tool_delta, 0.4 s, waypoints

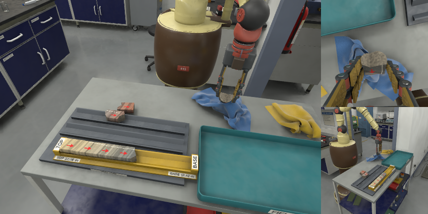R 260 448 581, -1 100 0, -94 -1 33, 46. Base. Camera 583, 2 67 74, 100 -3 0

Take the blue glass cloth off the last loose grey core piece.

R513480488503509438491 B500500500
